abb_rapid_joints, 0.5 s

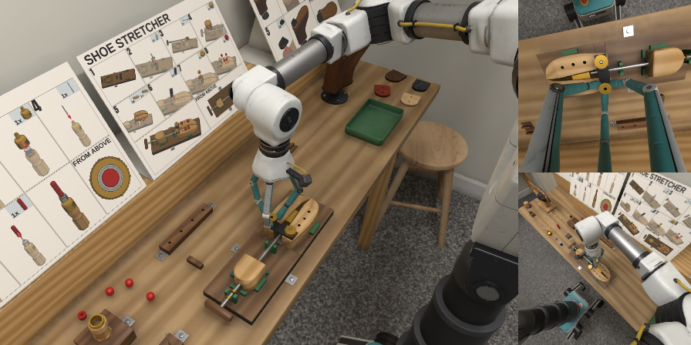R joints 72 30 -92 102 -108 83 -153, 424 -22 76, 0 0 -100, 70 72 0, 19, tips 0 -15 199, 15 9 199, -13 8 199. Torso joints 423. Base. Camera 125 551 835, 36 -62 -69, -87 -50 0
MoveAbsJ [72.3,30.1,-91.7,102.1,-108.0,82.9,-152.6], vmax, fine, tool0;
g_MoveTo 18.8;
Set_thumb [0.0,-14.8,199.1];
Set_index [14.7,8.5,199.2];
Set_middle [-13.3,8.1,199.2];
Set_torso [422.7];
Set_base [0.0,0.0,0.0];

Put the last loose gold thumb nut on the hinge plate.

MoveAbsJ [72.1,29.8,-91.9,101.7,-108.4,82.6,-152.5], vmax, fine, tool0;
g_MoveTo 3.5;
Set_thumb [1.0,-0.7,195.0];
Set_index [-5.1,-5.4,190.4];
Set_middle [1.6,0.6,194.0];
